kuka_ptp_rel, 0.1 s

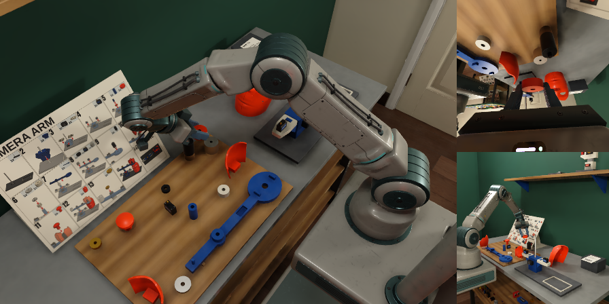R joints -22 45 6 81 -34 89 -35, 557 113 158, -19 -67 -72, 96 -27 -1, 42. Torso joints 500. Base. Camera 50 613 946, 39 -49 -78, -78 -63 0

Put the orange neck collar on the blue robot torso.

PTP_REL {A1 1.21, A2 -3.08, A3 -0.27, A4 4.10, A5 -0.99, A6 -1.99, A7 -1.00}
GRIP(32.4)
